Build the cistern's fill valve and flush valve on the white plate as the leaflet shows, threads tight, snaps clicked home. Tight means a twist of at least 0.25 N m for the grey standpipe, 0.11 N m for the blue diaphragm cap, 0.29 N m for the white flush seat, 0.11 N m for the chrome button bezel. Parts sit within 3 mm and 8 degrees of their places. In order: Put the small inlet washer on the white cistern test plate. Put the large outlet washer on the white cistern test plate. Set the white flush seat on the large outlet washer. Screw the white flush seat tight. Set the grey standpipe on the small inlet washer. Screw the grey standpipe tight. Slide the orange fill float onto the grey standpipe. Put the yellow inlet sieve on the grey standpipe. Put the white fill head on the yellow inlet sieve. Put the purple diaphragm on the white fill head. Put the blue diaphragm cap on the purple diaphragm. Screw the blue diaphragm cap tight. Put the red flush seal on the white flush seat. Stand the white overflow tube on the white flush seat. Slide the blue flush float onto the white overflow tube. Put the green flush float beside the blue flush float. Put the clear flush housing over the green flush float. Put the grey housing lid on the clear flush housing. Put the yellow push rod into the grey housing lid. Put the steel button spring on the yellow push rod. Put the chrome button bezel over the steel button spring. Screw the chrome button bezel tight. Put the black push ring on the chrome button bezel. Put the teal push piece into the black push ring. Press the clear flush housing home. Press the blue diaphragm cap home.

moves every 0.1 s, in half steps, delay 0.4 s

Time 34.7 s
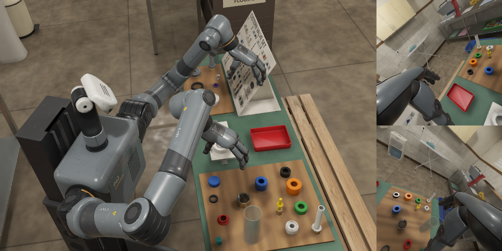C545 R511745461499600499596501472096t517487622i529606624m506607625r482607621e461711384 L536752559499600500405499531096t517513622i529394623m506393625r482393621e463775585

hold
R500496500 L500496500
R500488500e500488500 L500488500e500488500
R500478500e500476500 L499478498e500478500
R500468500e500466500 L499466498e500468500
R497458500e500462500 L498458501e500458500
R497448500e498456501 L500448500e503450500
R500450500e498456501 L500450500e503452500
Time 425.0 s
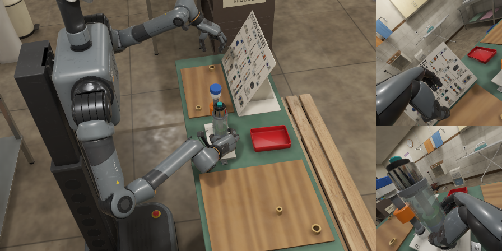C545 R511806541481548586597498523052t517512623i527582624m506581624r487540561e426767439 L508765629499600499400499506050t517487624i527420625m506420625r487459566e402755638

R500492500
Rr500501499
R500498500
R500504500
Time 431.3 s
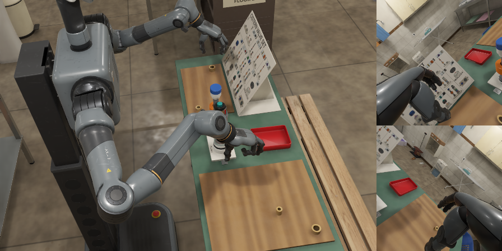C545 R526767480500600499595501532084t517496624i528597625m506597625r487540566e438725408 L509765624499600499401499511060t517492624i527415625m506415625r487459566e404755638

L499484401500524500500
L500484400498526501500
L502486401498524501500
L502494401500522500500
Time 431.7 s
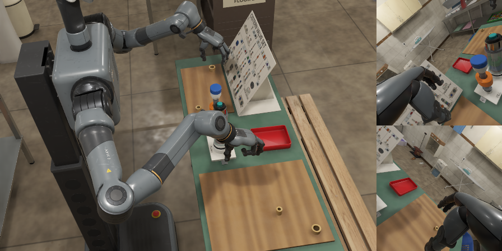C545 R526767480500600499595501532084t517496624i528597625m506597625r487540566e438725408 L509761600499600500404499529062t517493624i527414625m506414625r487459566e413755637

L501504418499520498500
L501516446497516500500
L502518472498510501500
L500510490
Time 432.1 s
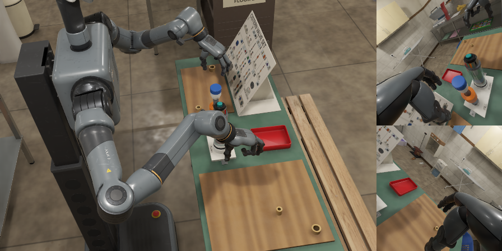C545 R526767480500600499595501532084t517496624i528597625m506597625r487540566e438725408 L509758581499600500410499544062t517493624i527414625m506414625r487459566e422755634

hold
L500500500499500498500
hold
hold
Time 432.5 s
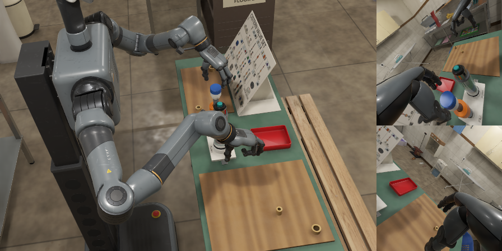C545 R526767480500600499595501532084t517496624i528597625m506597625r487540566e438725408 L509760568499600501416499554062t517493624i527414625m506414625r487459566e428756631

L498514501
L500530503
L500536503
L500532500
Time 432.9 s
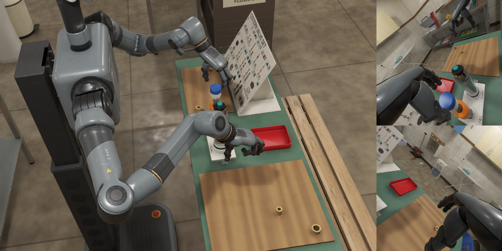C545 R526767480500600499595501532084t517496624i528597625m506597625r487540566e438725408 L509761568499600500416499555062t517493624i527414625m506414625r487459566e427756631

L500520500
hold
hold
hold
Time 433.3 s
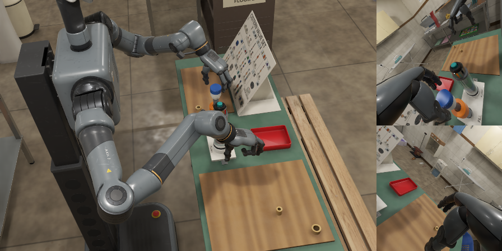C545 R526767480500600499595501532084t517496624i528597625m506597625r487540566e438725408 L509766568499600500416499555062t517493624i527414625m506414625r487459566e425757631

Lt500496500i499505500m500505500
hold
Li499505500m500505500
Lt500497500i500505500m500505500
Lt500497500i500505500m500505500
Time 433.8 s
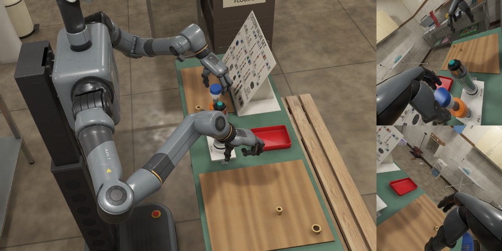C545 R526767480500600499595501532084t517496624i528597625m506597625r487540566e438725408 L509768568499600500416499555061t517492624i527415625m506415625r487459566e423758631

Lt500497500i500505500m500505500
Lt500496500i500505500m500505500
Lt500496500i500505500m500505500
Lt500496500i500505500m500505500
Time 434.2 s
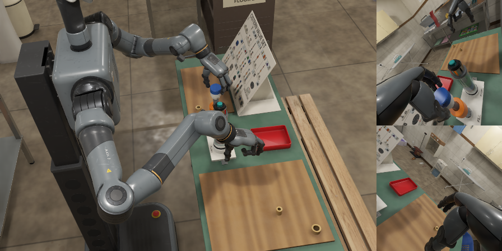C545 R526767480500600499595501532084t517496624i528597625m506597625r487540566e438725408 L509768568499600500416499555049t517488624i526422625m506422625r487459566e423758631

Lt500495500i500502500m500505500
Lt500495500i500499500m500501500
Lt500495499i500503500m500502499
Lt501489498i500506499m500505498r500500497
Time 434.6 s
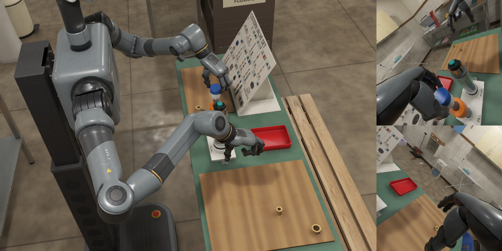C545 R526767480500600499595501532084t517496624i528597625m506597625r487540566e438725408 L510768568499600500416499555039t517484624i526427625m506428625r487459566e423758631

Li499507499m500506498
Lr500500497
Lt501488498i499508499m500508498r500500497
hold
Lr500500497
Lt501487498r500500497
L498496501
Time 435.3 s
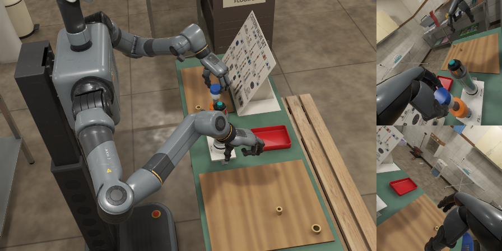C545 R526767480500600499595501532084t517496624i528597625m506597625r487540566e438725408 L509768568499600500416499555037t517482624i526428625m506429625r487459563e423758631

Lt501486498r500499497
L498494501i499508498m500508498
L498492501t501484497i499509498
Lt501483497m500509497r500499499
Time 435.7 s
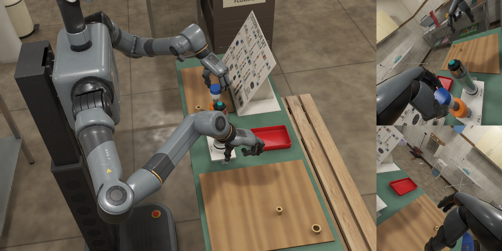C545 R526767480500600499595501532084t517496624i528597625m506597625r487540566e438725408 L509768568499600500416499555037t517482624i526428625m506429625r487459559e424758631

hold
hold
L498498501
L500502500
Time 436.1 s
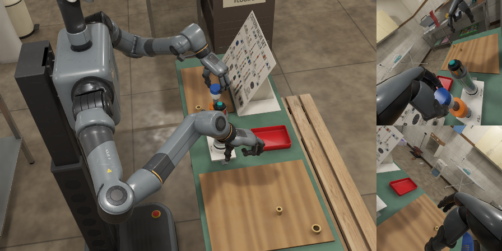C545 R526767480500600499595501532084t517496624i528597625m506597625r487540566e438725408 L509768568499600500416499555036t517482624i526428625m506429625r486458557e424758631

hold
hold
hold
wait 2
Lt501491499i500504499m500504499
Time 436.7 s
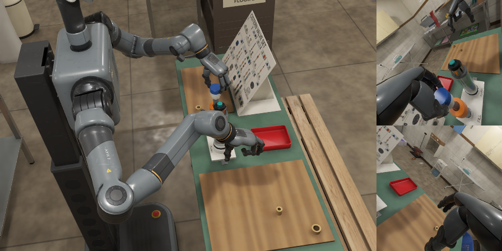C545 R526767480500600499595501532084t517496624i528597625m506597625r487540566e438725408 L509768568500600500416500555036t517482624i526428625m506429625r486457556e423758631

Lt500501500i500501500m500501500
Li500499500m500499500
Lt500501500i500498500m500498500
Lt500501500i500498500m500498500
Lt500502500i500497500m500497500
Lt500508500i501492500m500491500r500501504
Lt500510500i501488500m500487500r500502506
Lt500507500r500502508
hold
Lr500500504
Lt500499500
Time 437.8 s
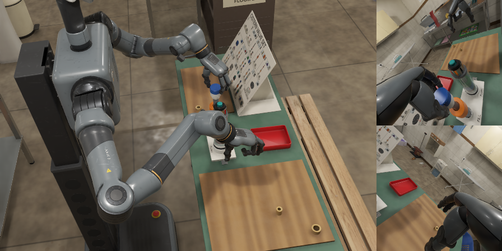C545 R526767480500600499595501532084t517496624i528597625m506597625r487540566e438725408 L509768568499600500416499555050t516488624i526422625m506422625r487458558e423758631

L500488500
L498466501r500500501
L498452518
L497452548
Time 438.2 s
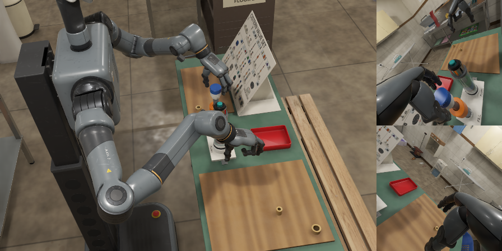C545 R526767480500600499595501532084t517496624i528597625m506597625r487540566e438725408 L509768568499600500416499555063t516493624i527414625m506414625r487460565e423758631

L497464580
L496480603e462488526
L497490614e454490525
L496494616e454488522
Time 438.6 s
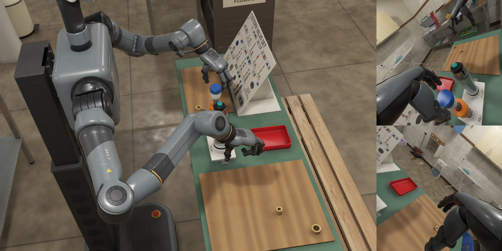C545 R526767480500600499595501532084t517496624i528597625m506597625r487540566e437725408 L509761571499600500416500555062t517492624i527414625m506414625r487460567e425755633

L496496613
L498494612
L499494610
L501498609
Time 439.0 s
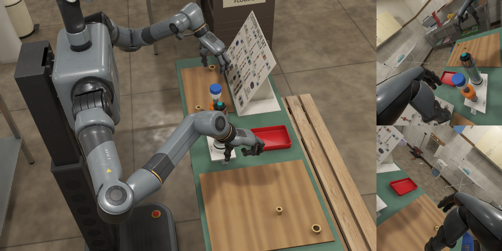C545 R526767480500600499595501532084t517496624i528597625m506597625r487540566e437725408 L509757593500600500416500555062t517492624i527414625m506414625r487460567e416752639

L501508592
L500520563
L500522534
L500512514
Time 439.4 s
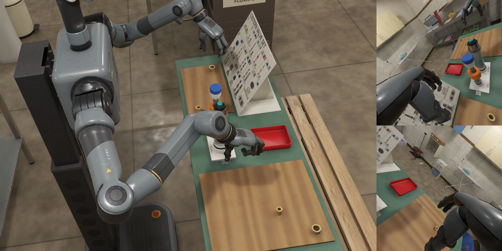C545 R526767480500600499595501532084t517496624i528597625m506597625r487540566e437725408 L508756617500600500416500555062t517492624i527414625m506414625r487460567e410749642

hold
hold
hold
hold
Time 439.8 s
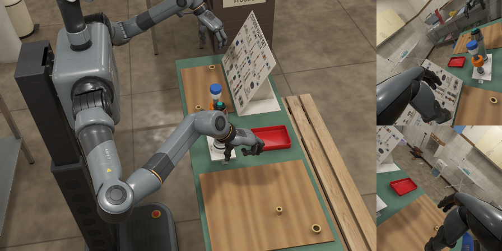C545 R526767480500600499595501532084t517496624i528597625m506597625r487540566e437725408 L509759629499600500416500555062t516492624i527414625m506414625r487460567e408749643

hold
hold
hold
hold
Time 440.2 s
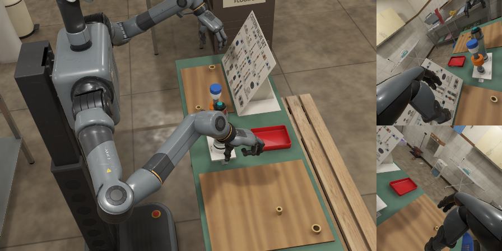C545 R526767480500600499595501532084t517496624i528597625m506597625r487540566e437725408 L509759629499600500416499555062t516492624i527414625m506414625r487460567e408749643

hold
hold
hold
hold
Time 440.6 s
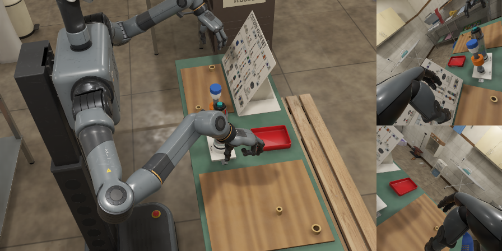C545 R526767480500600499595501532084t517496624i528597625m506597625r487540566e437725408 L509759629499600500416499555062t516492624i527414625m506414625r487460567e408749643

hold
hold
hold
hold
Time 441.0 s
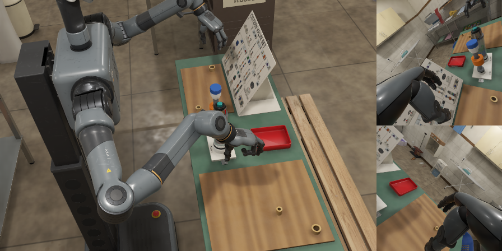C545 R526767480500600499595501532084t517496624i528597625m506597625r487540566e437725408 L509759629499600500416499555062t516492624i527414625m506414625r487460567e408749643

done
